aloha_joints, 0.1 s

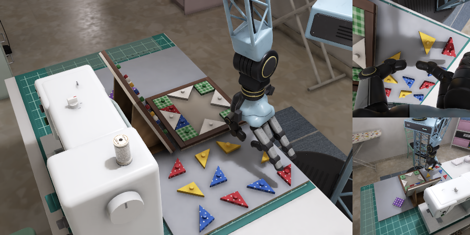R joints -58 60 -1 137 -18 -16 -92, 237 308 71, -7 2 -100, -97 22 7, 21, tips 0 -23 158, 30 125 157, 0 21 160, -30 125 156. Torso joints 672. Camera 7 1019 863, 41 -60 -69, -84 -55 -2
[-1.020, 1.044, -0.024, 2.393, -0.323, -0.288, -1.597, 0.14, 0.000, -0.023, 0.158, 0.030, 0.125, 0.157, 0.000, 0.021, 0.160, -0.030, 0.125, 0.156, 0.672]

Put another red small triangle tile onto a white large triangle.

[-1.129, 1.056, 0.014, 2.441, -0.194, -0.350, -1.500, 0.14, 0.000, -0.023, 0.157, 0.030, 0.125, 0.157, 0.000, 0.021, 0.160, -0.030, 0.125, 0.156, 0.672]
